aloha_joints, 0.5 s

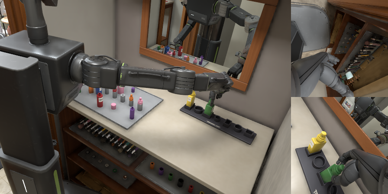R joints 85 75 -108 48 132 -45 -49, 500 -637 925, -2 0 -100, 100 10 -2, 33, tips 13 17 104, 20 62 105, 5 62 105, -9 34 54, -18 32 49. L joints -54 7 2 97 107 -50 55, 146 114 714, 64 -73 22, -5 25 97, 81, tips 13 10 103, 18 -89 104, 3 -90 105, -11 -90 102, -24 -88 86. Torso joints 745. Base. Camera -605 -594 1621, 80 23 -56, 32 -94 8
[-0.945, 0.124, 0.040, 1.693, 1.860, -0.864, 0.967, 1.00, 0.013, 0.010, 0.103, 0.018, -0.089, 0.104, 0.003, -0.090, 0.105, -0.011, -0.090, 0.102, -0.024, -0.088, 0.086, 1.481, 1.307, -1.880, 0.846, 2.307, -0.781, -0.858, 0.41, 0.013, 0.017, 0.104, 0.020, 0.062, 0.105, 0.005, 0.062, 0.105, -0.009, 0.034, 0.054, -0.018, 0.032, 0.049, 0.745, 0.000, 0.000, 0.000]

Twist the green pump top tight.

[-0.944, 0.124, 0.040, 1.692, 1.860, -0.864, 0.967, 1.00, 0.013, 0.010, 0.103, 0.018, -0.089, 0.104, 0.003, -0.090, 0.105, -0.011, -0.090, 0.102, -0.024, -0.088, 0.086, 1.438, 1.270, -1.840, 0.751, 2.416, -0.865, -1.050, 0.41, 0.012, 0.016, 0.104, 0.020, 0.062, 0.105, 0.005, 0.062, 0.105, -0.009, 0.034, 0.055, -0.018, 0.032, 0.050, 0.745, 0.000, 0.000, 0.000]
